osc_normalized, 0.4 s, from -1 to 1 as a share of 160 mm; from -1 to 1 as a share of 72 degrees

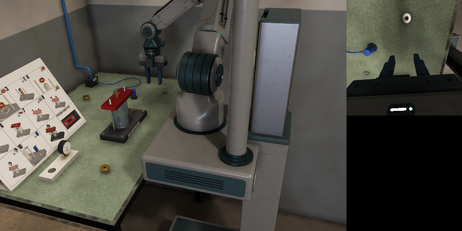R 356 -345 96, 1 3 -100, -100 -1 -1, 42. Base. Camera -162 836 671, 30 -81 -50, -95 -32 -5

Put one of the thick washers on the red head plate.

[-0.055, -0.400, -0.239, -0.014, -0.003, -0.001, 0.24, 0.000, 0.000, 0.000]
